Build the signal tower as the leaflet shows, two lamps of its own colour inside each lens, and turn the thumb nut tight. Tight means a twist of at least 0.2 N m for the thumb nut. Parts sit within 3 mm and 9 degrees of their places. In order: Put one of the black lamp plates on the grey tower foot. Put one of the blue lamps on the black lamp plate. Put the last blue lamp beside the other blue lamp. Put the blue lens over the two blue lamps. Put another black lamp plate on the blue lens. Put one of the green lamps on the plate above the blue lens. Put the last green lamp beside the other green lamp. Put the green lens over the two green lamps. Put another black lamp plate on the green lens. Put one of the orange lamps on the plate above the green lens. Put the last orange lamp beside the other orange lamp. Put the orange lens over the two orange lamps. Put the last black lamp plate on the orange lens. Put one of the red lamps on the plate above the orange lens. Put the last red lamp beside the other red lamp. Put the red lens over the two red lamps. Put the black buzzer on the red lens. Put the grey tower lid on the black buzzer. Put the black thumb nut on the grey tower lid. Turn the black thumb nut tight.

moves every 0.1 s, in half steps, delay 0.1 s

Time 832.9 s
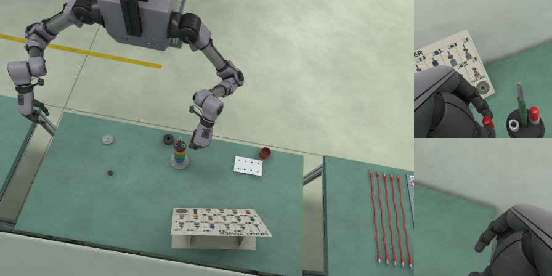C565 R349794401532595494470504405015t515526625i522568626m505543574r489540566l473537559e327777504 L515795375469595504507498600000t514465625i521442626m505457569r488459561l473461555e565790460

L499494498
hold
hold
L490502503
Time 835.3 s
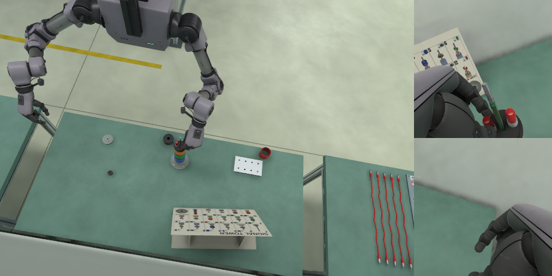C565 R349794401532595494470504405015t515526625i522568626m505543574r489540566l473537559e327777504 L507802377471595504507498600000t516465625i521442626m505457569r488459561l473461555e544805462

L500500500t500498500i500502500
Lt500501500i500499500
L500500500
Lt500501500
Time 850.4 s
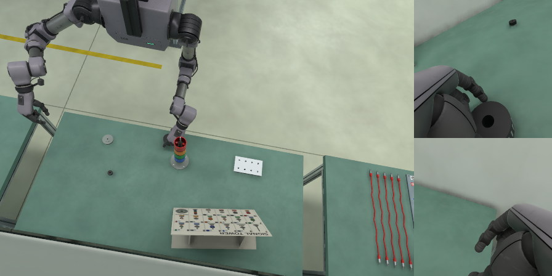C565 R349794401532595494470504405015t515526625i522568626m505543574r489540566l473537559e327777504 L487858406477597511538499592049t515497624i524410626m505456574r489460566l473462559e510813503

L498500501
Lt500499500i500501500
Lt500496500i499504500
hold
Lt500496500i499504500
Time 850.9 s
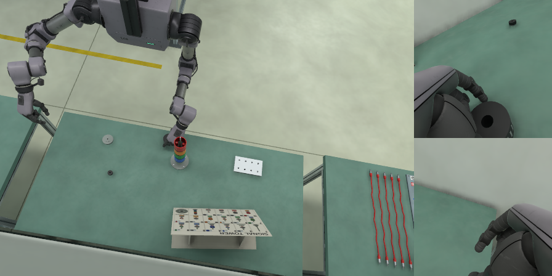C565 R349794401532595494470504405015t515526625i522568626m505543574r489540566l473537559e327777504 L487858406477597511538499592045t515495624i524413626m505456574r489460566l473462559e509813503

Lt500496500i499504500
Lt500496500i499504500
Li499505500
Lt500497500i499505500
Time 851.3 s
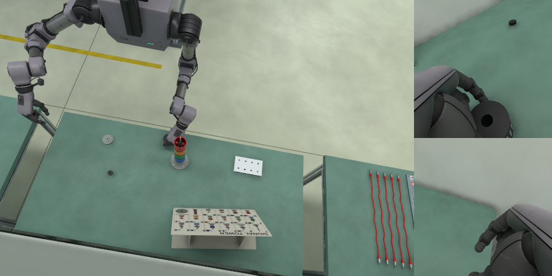C565 R349794401532595494470504405015t515526625i522568626m505543574r489540566l473537559e327777504 L487858406477597511538499592039t515491624i524417626m505456574r489460566l473462559e509813503

Li499505500
Li500503500
Lt501490499i499510498m500500498r500500498l500500499
Lt501481498i498518496m500500497r500500497l500500497
L500498500t501479498i498520496m500500497r500500497
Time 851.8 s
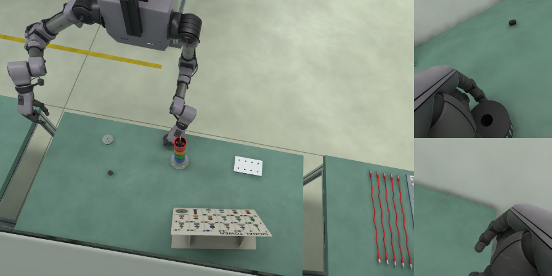C565 R349794401532595494470504405015t515526625i522568626m505543574r489540566l473537559e327777504 L487858406477597511538499592035t515489624i523422625m505456573r489460565l473462558e509813503

L500482500t502477497i498522496m500500497r500500497l500500498
L504464500m500500497r500500497l500500498
L525454494t504477496i498522495m500500497r500500497l500500498
L551454488t505477497m500500497r500500497l500500498
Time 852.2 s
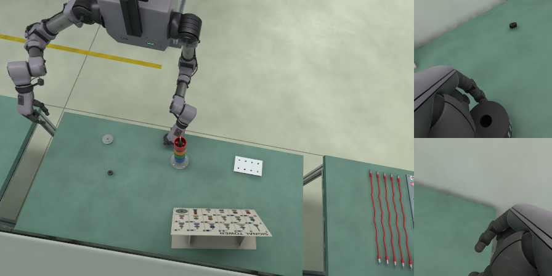C565 R349794401532595494470504405015t515526625i522568626m505543574r489540566l473537559e327777504 L488853406476597511538499592034t513488624i523422626m505456569r489460561l473462555e513813503

L582472481
L600494479m500500497r500499497l500499498
L609506479
L610506477m500500497l500499498
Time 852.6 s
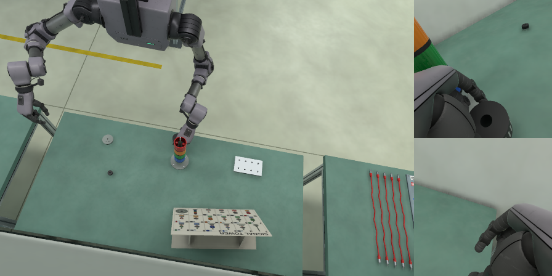C565 R349794401532595494470504405015t515526625i522568626m505543574r489540566l473537559e327777504 L503849403477597511538498592034t514488624i523422626m505456566r488459558l473462553e537809499

L613504474m500499498r500499499
L607500472
L593478465r500499499l500499499
L573452451
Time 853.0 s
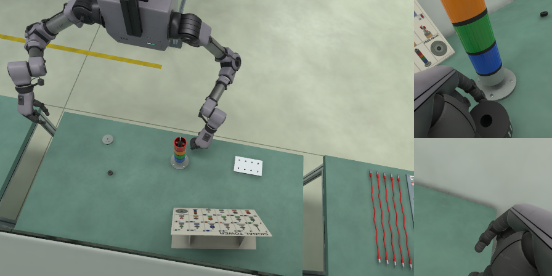C565 R349794401532595494470504405015t515526625i522568626m505543574r489540566l473537559e327777504 L529849397476596512538498592035t514488624i523422626m505455563r488458556l472461551e574784489

L536430443
L500414442
L476408445
L468408447
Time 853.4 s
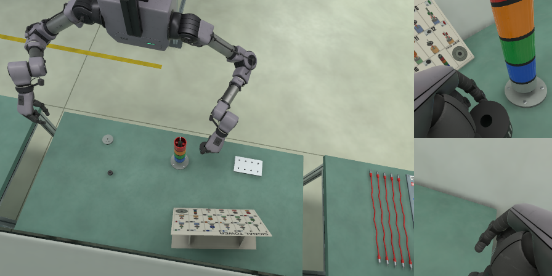C565 R349794401532595494470504405015t515526625i522568626m505543574r489540566l473537559e327777504 L535833385477597511538499592035t514488624i523422626m505455563r488457555l472460551e581774477

L468406447
L467406445
L467406445
L467408445
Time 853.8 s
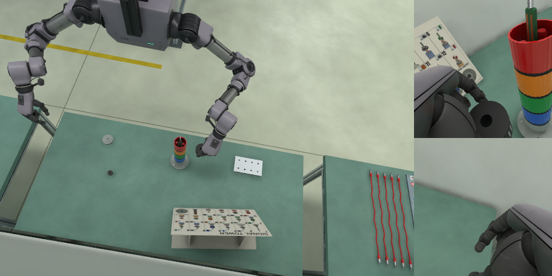C565 R349794401532595494470504405015t515526625i522568626m505543574r489540566l473537559e327777504 L528813373477597511538499592035t514488624i523422626m505455563r488457555l472460551e575780464

L467406445
L467406445t505477496
L468408447
L470406446
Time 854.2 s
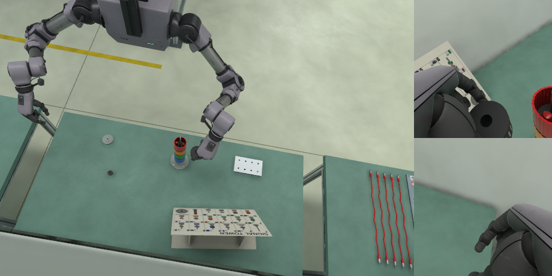C565 R349794401532595494470504405015t515526625i522568626m505543574r489540566l473537559e327777504 L521793362476597511538499592035t514488624i523422626m505455563r488457555l472460551e560787444

L469406444
L467408445
L465408446
L468408451
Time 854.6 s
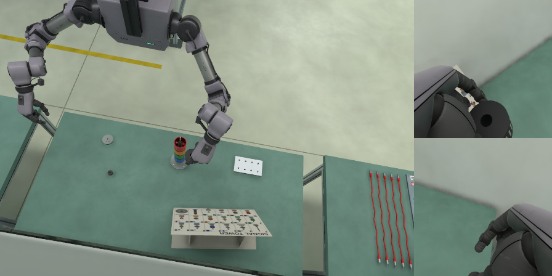C565 R349794401532595494470504405015t515526625i522568626m505543574r489540566l473537559e327777504 L514773350476596511538499592035t515489624i523422626m505455563r488457555l472460551e540781422

L475424478
L484452512
L500498549
L515542575
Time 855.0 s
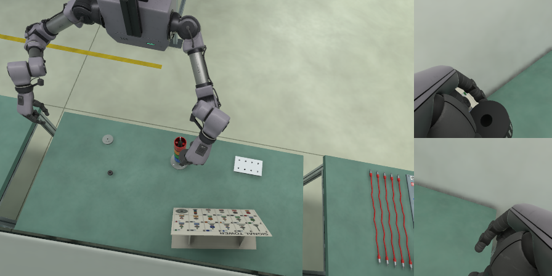C565 R349794401532595494470504405015t515526625i522568626m505543574r489540566l473537559e327777504 L509759348477597511538499592035t515489624i523422626m505455563r488457555l472460551e536777417

L522564587500500500500
L524564586
L518552571
L510536548
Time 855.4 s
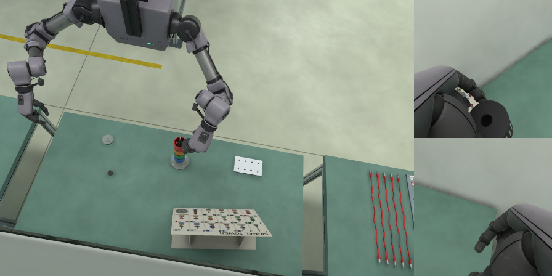C565 R349794401532595494470504405015t515526625i522568626m505543574r489540566l473537559e327777504 L514771366478597510538499593035t515489624i523422626m505455563r488457555l472460551e560782438

L505520523
L501508509
hold
hold
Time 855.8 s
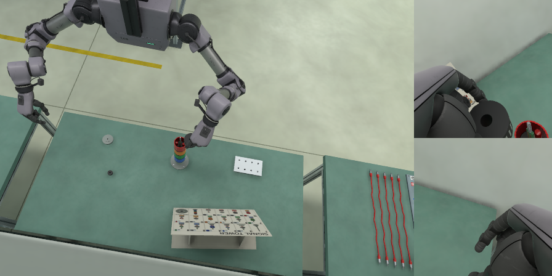C565 R349794401532595494470504405015t515526625i522568626m505543574r489540566l473537559e327777504 L514775370477597511538499592035t515489624i523422626m505455563r488457555l472460551e566780443

L486500508
L471502518
L456504527502500499500t502477497
L449510531
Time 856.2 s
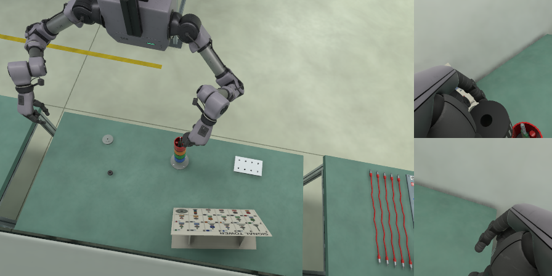C565 R349794401532595494470504405015t515526625i522568626m505543574r489540566l473537559e327777504 L510775373477597511538499592035t515489624i523422626m505455563r488457555l472460551e560785442

L460524522
L478542513502502499500
L494544506
L500534500
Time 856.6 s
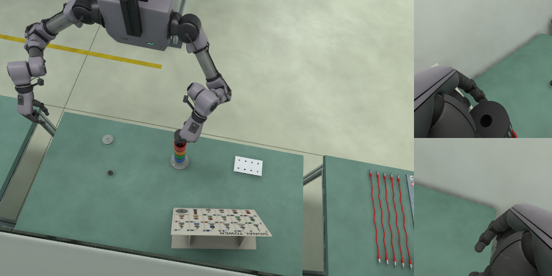C565 R349794401532595494470504405015t515526625i522568626m505543574r489540566l473537559e327777504 L503782377477597512539497592035t514489624i523423626m505455563r488457555l472460551e550794444

L502518499
hold
hold
hold
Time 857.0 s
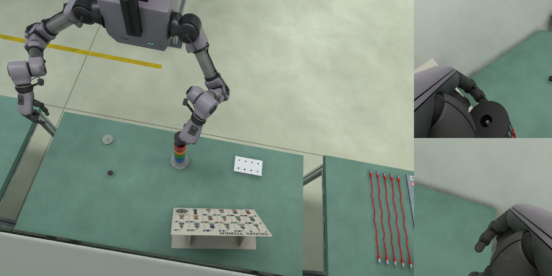C565 R349794401532595494470504405015t515526625i522568626m505543574r489540566l473537559e327777504 L503785377478597512539497592035t514489624i523423626m505455563r488457555l472460551e549795446

L499504498
L499510498t505477496
L500514500
L500512500
hold
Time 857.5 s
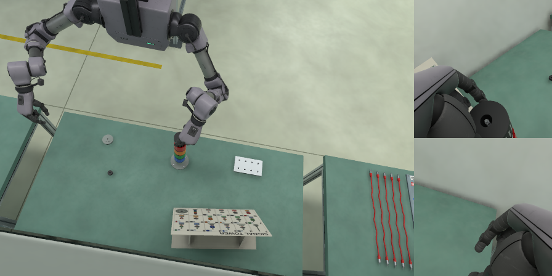C565 R349794401532595494470504405015t515526625i522568626m505543574r489540566l473537559e327777504 L503787377478597512539497592035t515489624i523422626m505455563r488457555l472460551e548797447

L500502500
hold
hold
L500514500
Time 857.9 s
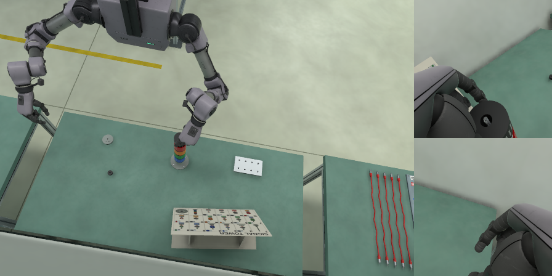C565 R349794401532595494470504405015t515526625i522568626m505543574r489540566l473537559e327777504 L503788377478597512539497592035t515489624i523422626m505455563r488457555l472460551e548797447

L500526500
L500526500
L500520500
L500512500
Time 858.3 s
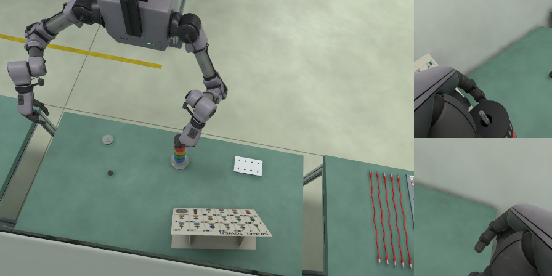C565 R349794401532595494470504405015t515526625i522568626m505543574r489540566l473537559e327777504 L503793377478597512539497592035t515489624i523422626m505455563r488457555l472460551e547799451

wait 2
Rt500499500i500501500
Rt500491501i501511502 Lt502477497
Rt500478502i502524502
Rt500469499i503531499
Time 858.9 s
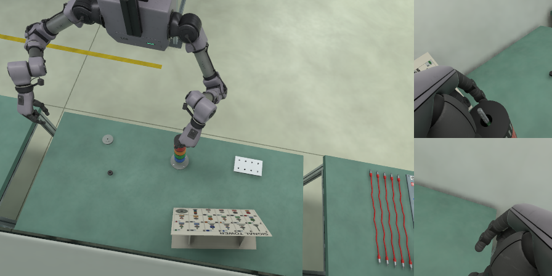C565 R349794401532595494470504405024t515520626i523575628m505543574r489540566l473537559e327777504 L503793377478597512539497592035t515489624i523423626m505455563r488457555l472460551e547799451

Rt501472497i503525496
hold
hold
Ri500502499
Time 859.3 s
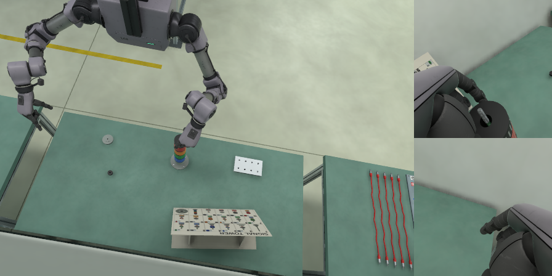C565 R349794401532595494470504405069t515489623i526603625m505543574r489540566l473537559e327777504 L503793377478597512539497592035t514489624i523423626m505455563r488457555l472460551e547799451

hold
hold
hold
hold
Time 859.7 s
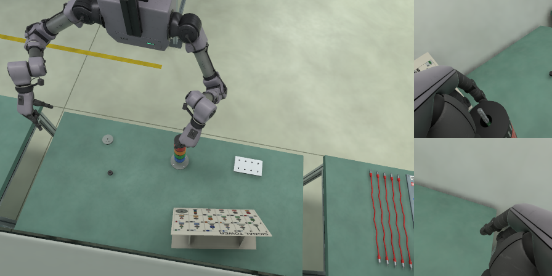C565 R349794401532595494470504405069t515488623i525600626m505543574r489540566l473537559e327777504 L503793377478597512539497592035t514489624i523423626m505455563r488457555l472460551e547799451

Lt504476496
R497506499t500507502i500500499 Lt503486499i499513498
R492522498499496503500t500510501i500497499 L500500500t501498500i500502500
R484546496499490505500t499513501i499494499 L500498500t500501500i500499500
R474572492498484508500t499511497i499493499
R470582490496484509500t500505499i500494499 Lt500501500
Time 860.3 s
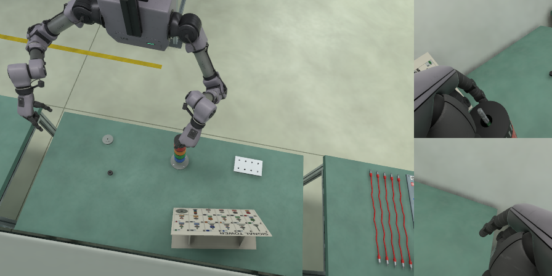C565 R346801401530595495475503403053t515500625i525594626m505543574r489540566l473537559e331782505 L503793377478597512539497592038t514491624i523421626m505455563r488457555l472460551e547799451

R476568491497488507500t500503498i499495499 Li500499500
R485542495498492504500t500504499i500497500 L502494499t500504500i501496500
R492518498t500506499i500496501m500500498r500501498l500500498 L507480496t500506500i501491500m500501505r500502504l500501503
Rt500500499i500499498m500500501r500500501l500500501 L521470488t501506500i501491500m500500506r500501505l501502505
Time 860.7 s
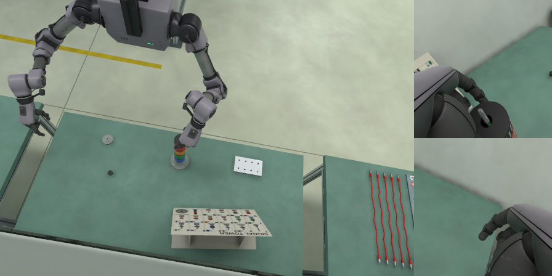C565 R341813399526596496483500401044t515507622i524588625m505543574r489540566l473537559e335787505 L504792377478597512539497592042t514493624i524418626m505455563r488458555l472460551e549798450

Ri500501498m500500501r500500501l500500501 L541470475t501503500m500500506r500500507l501502506
Ri500501498 L552476471t501500500i500498500m500500506r500501506l500501505
L549482473m500501505r500501505l500500504
Rt500499500 L534490482r500501503l500500502
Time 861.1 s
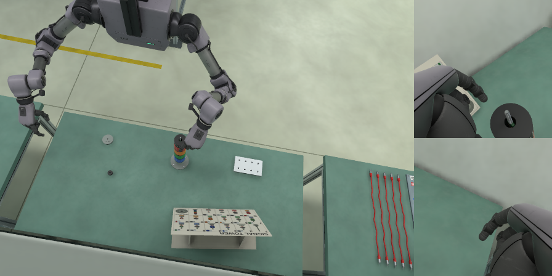C565 R341813399526596496483500401044t515506622i524588623m505543574r489540566l473537560e335787505 L512786372478597512539497592049t515497624i524410626m505456572r489459564l473462558e562786448

L514496492
R500500500 Lm500500501
hold
hold
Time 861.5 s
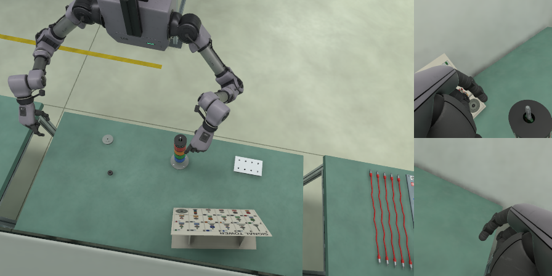C565 R341814399526596496483500401045t515505622i524587623m505543574r489540566l473537560e335787505 L515785370478597512539497592048t515497624i524410626m505457574r489460566l473462559e565784448

B500501500
B500506500
B500514500
B500523500
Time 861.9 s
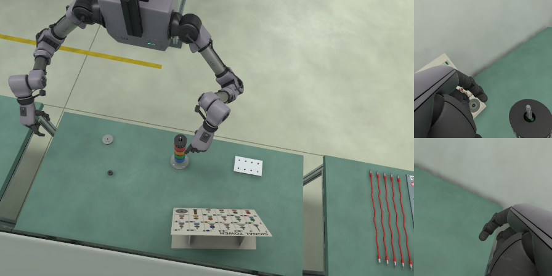C565 R343813399526596496483500401045t515505622i524587623m505543574r489540566l473537560e337787505 L517786370477597512539497592048t515497624i524410626m505457574r489460566l473462559e567784447

B500532500
B500539500
B500545500
B500551500
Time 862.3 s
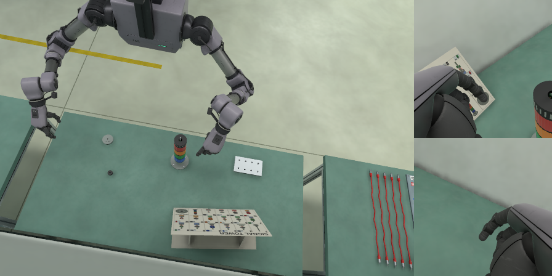C565 R360813396526596496483500401045t515505622i524587623m505543574r489540566l473537560e353787502 L533786367478597512539497592048t515497624i524410626m505457574r489460566l473462559e583784445

B500557500
B500562500
B500566500
B500569500
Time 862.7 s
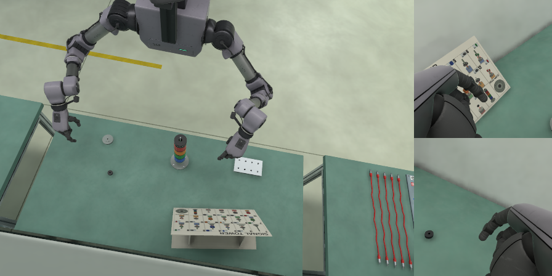C565 R382813392526596496483500401045t515505622i524587623m505543574r489540566l473537560e372787499 L556786363478597512539497592048t515497624i524410626m505457574r489460566l473462559e601784442

B500570500
B500572500
B500572500
B500572500
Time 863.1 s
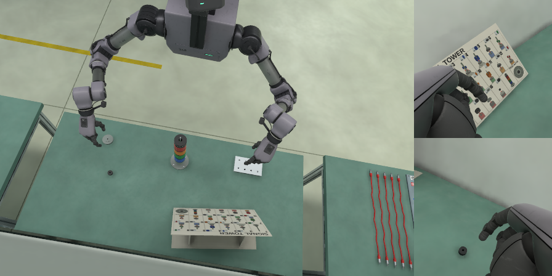C565 R412813387526596496483500401045t515505622i524587623m505543574r489540566l473537560e401787494 L585786358478597512539497592048t515497624i524410626m505457574r489460566l473462559e631784437

B500569500
B500566500
B500562500
B500556500
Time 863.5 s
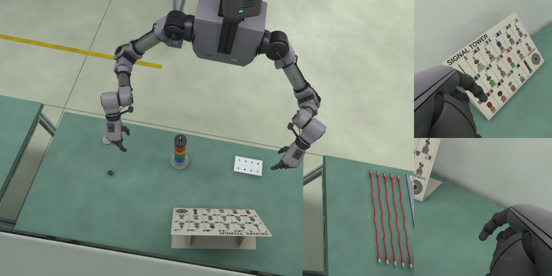C565 R444814382526596496483500401045t515505622i524587623m505543574r489540566l473537560e437787488 L618785353478597512539497592048t515497624i524410626m505457574r489460566l473462559e667784431

B500551500
B500544500
B500537500
B500529500
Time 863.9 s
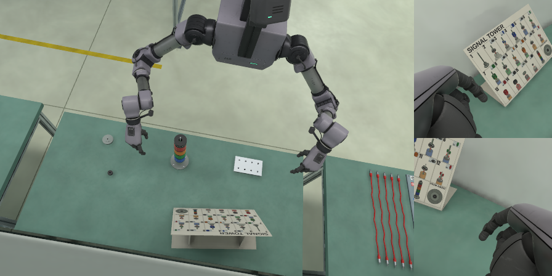C565 R462814379526596496483500401045t515505622i524587623m505543574r489540566l473537560e453787485 L635785350478597512539497592048t515497624i524410626m505457574r489460566l473462559e682784428

B500522500
B500513500
hold
hold
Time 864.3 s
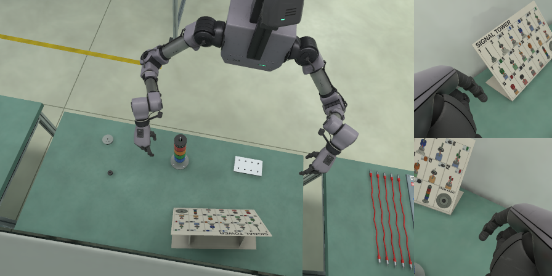C565 R470814378526596496483500401045t515505622i524587623m505543574r489540566l473537560e463787484 L643785348478597512539497592048t515497624i524410626m505457574r489460566l473462559e692784427

hold
hold
hold
hold
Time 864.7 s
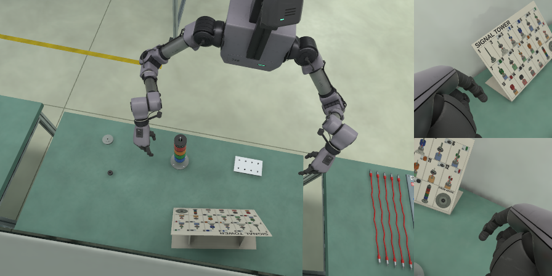C565 R469814378526596496483500401045t515505622i524587623m505543574r489540566l473537560e462787484 L643785349478597512539497592048t515497624i524410626m505457574r489460566l473462559e692784427

hold
R485506507
R466514514500502500500
R438526526501504502500
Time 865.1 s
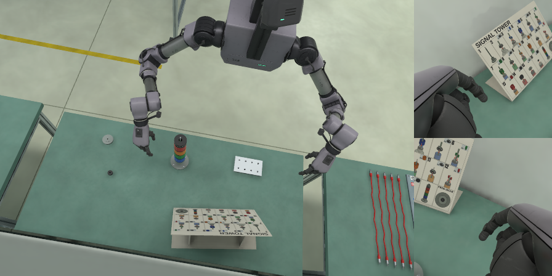C565 R466815379526596496483500402045t515505622i524587623m505543574r489540566l473537560e459783486 L643785348478597512539497592048t515497624i524410626m505457574r489460566l473462559e692784427

R419534533501504502500
R408540537501504502500
R407540535501504502500
R407540535501504502500
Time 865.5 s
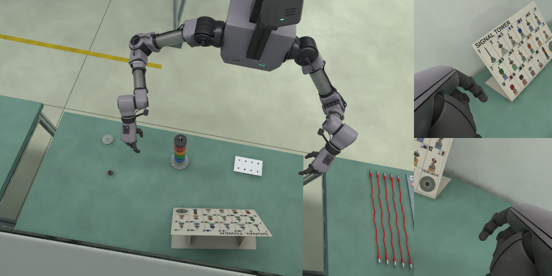C565 R447823386525597496480501402045t515505622i524587623m505543574r489540566l473537560e450767493 L643786349477597512539497592048t515497624i524410626m505457574r489460566l473462559e692784427

R408540537501504502500
R406540538501506502500
R408538537500506504500
R408540537
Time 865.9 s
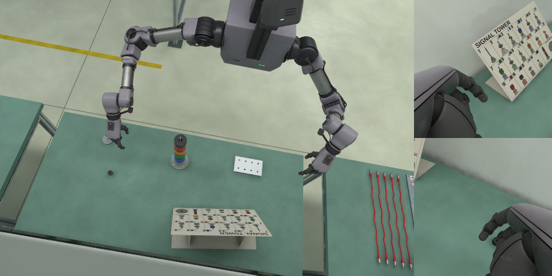C565 R427831394523597496477501403045t515505622i524587623m505543574r489540566l473537560e447761494 L643786349478597512539497592048t515497624i524410626m505457574r489460566l473462559e692784427

R406540538502504503500
R409538534
R407540535502504503500
R407540535502506503500
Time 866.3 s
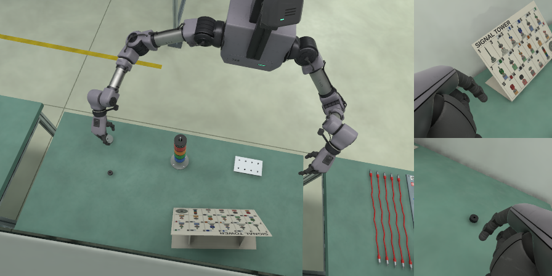C565 R407840402522597496474502403045t515505622i524587623m505543574r489540566l473537560e449768488 L643786349478597512539497592048t515497624i524410626m505457574r489460566l473462559e692784427

R411538535
R432530527502502503500
R458520516502502503500
R477512509
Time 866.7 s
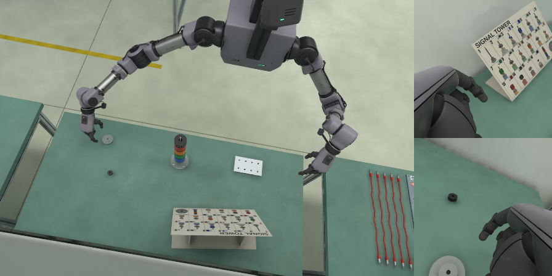C565 R392846408521598496472502404045t515505622i524587623m505543574r489540566l473537560e452772475 L643785348478597512539497592048t515497624i524410626m505457574r489460566l473462559e692784427

hold
R498500501
hold
hold
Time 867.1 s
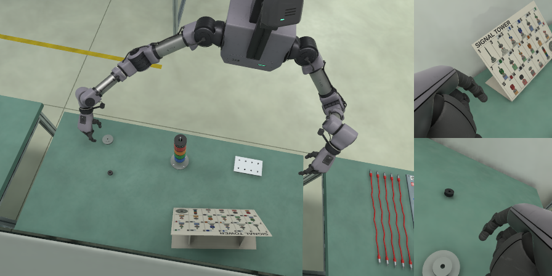C565 R391847408520598496471502404045t515505622i524587623m505543574r489540566l473537560e452772473 L643785349478597512539497592048t515497624i524410626m505457574r489460566l473462559e692784427

hold
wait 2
R497500499
hold
hold
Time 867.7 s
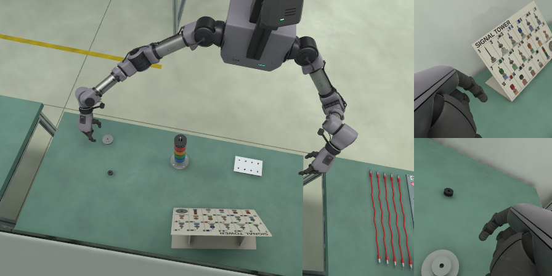C565 R391847408520598496471502404045t515505622i524587623m505543574r489540566l473537560e452772472 L643785348478597512539497592048t515497624i524410626m505457574r489460566l473462559e692784427

hold
R513512499
R527528495
R544550495
